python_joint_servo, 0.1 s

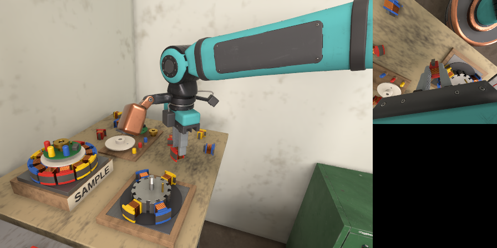R joints 7 -14 119 -1 75 -71, 499 -57 102, -1 -1 -100, -90 44 0, 20. Base. Camera 215 364 408, 49 -77 -42, -83 -56 6
arm.servo_j([0.124, -0.244, 2.082, -0.011, 1.307, -1.234])
arm.gripper.move(0.020)
base.move(0.000, 0.000, 0.000)

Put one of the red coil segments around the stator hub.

arm.servo_j([0.010, -0.205, 2.042, 0.002, 1.305, -0.923])
arm.gripper.move(0.000)
